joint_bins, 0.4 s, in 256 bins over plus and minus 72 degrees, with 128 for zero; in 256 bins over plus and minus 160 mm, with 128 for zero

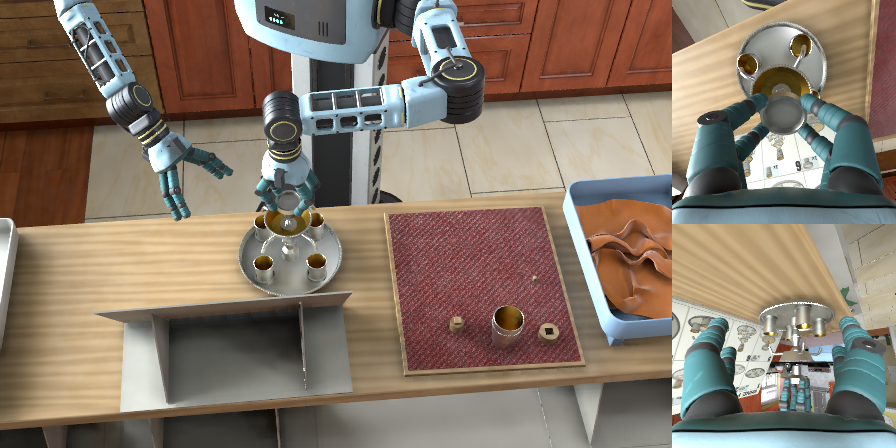R joints -66 131 41 114 140 -18 -150, 454 -80 110, 16 69 -71, -97 22 0, 112, tips 19 -66 131, 19 66 131, -19 66 131, -19 -66 131. L joints 100 36 -97 101 -82 88 161, 466 115 181, -1 1 -100, -12 99 1, 32, tips 19 24 131, 19 -24 131, -19 -24 131, -19 23 131. Torso joints 668. Base. Camera 1494 602 1525, -58 -22 -78, -36 93 0

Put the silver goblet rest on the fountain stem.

128 128 128 128 128 128 128 255 128 128 128 128 128 128 128 128 128 128 128 128 127 127 127 128 127 126 128 39 128 128 128 128 128 128 128 128 128 128 128 128 128 128 128 128
